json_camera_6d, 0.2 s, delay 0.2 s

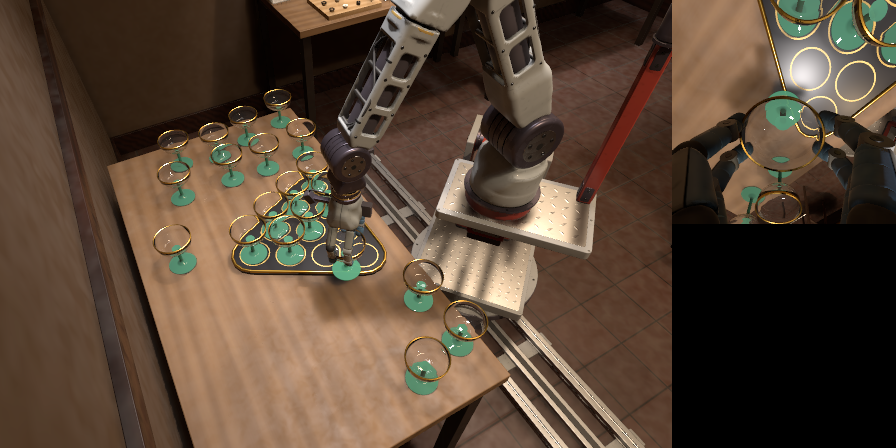R 24 42 1026, 2 67 74, 28 -72 64, 73, tips 18 -46 147, 18 43 147, -18 40 147, -18 -45 147. Base. Camera 927, -2 -67 -75
{"arm": {"position": [0.024, 0.042, 1.026], "rotation": [-0.960, -0.191, 0.204, 0.279, -0.717, 0.639], "gripper": 0.073, "thumb": [0.018, -0.046, 0.147], "index": [0.018, 0.043, 0.147], "middle": [-0.018, 0.040, 0.147], "ring": [-0.018, -0.045, 0.147]}, "base": [0.000, 0.000, 0.000]}

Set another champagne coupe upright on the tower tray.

{"arm": {"position": [-0.005, 0.011, 1.061], "rotation": [-0.869, -0.353, 0.347, 0.494, -0.656, 0.571], "gripper": 0.058, "thumb": [0.018, -0.040, 0.147], "index": [0.018, 0.030, 0.146], "middle": [-0.018, 0.029, 0.145], "ring": [-0.018, -0.029, 0.146]}, "base": [0.000, 0.000, 0.000]}
